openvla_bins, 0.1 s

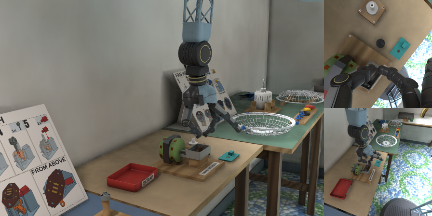R 141 83 1242, 13 93 34, 99 -13 -3, 2, tips 0 -17 174, 30 117 164, 0 9 175, -30 118 162. Camera 480, -2 -97 -23

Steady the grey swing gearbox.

126 129 122 131 116 123 24 128 128 128 128 128 129 128 128 128 128 128 128
